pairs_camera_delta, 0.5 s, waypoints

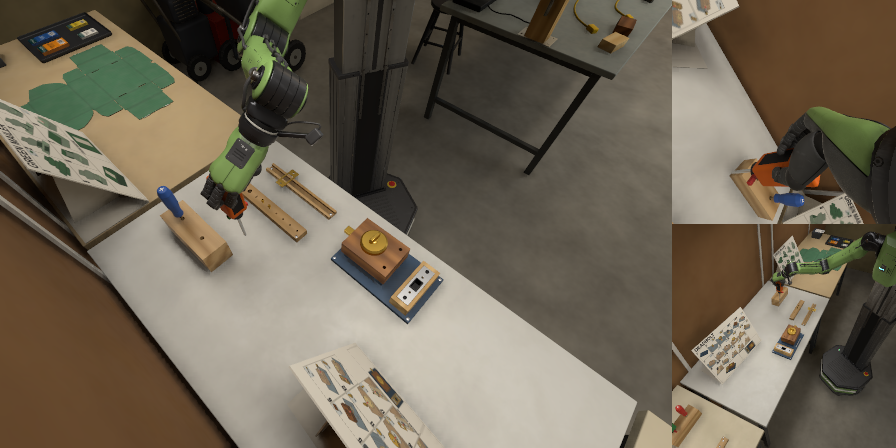R -192 -57 653, -34 32 88, -49 74 -46, 26, tips 15 27 123, 21 60 124, 3 76 126, -12 74 121. Base. Camera 806, 1 -54 -84

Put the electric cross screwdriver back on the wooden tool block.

position x=-62 y=-4 z=+12 rotation rx=-0.3 ry=+7.6 rz=+12.5 grip=-14 thumb thumb_x=-3 thumb_y=+28 thumb_z=-11 index index_x=-1 index_y=-1 index_z=+0 middle middle_x=+2 middle_y=-20 middle_z=-7 ring ring_x=+1 ring_y=-8 ring_z=-2 | base forward=+0 left=+0 turn_left=+0.0
